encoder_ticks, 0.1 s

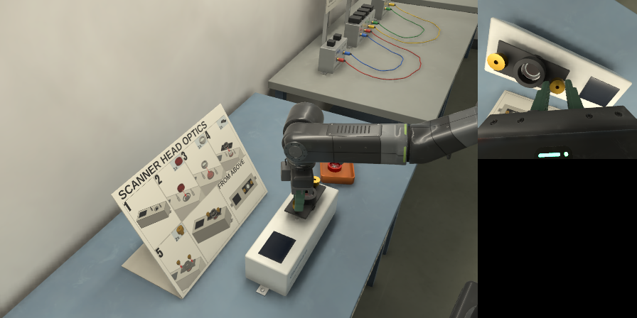R joints -22 29 69 0 81 165, 563 128 942, 0 0 -100, -59 81 0, 26. Torso joints 291. Base. Camera 195 796 1666, 50 -61 -62, -79 -62 -3
1802,2381,2839,2046,2974,3930,26,291,0,0,2048

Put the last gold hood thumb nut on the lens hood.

1801,2381,2838,2045,2971,3927,41,291,0,0,2048
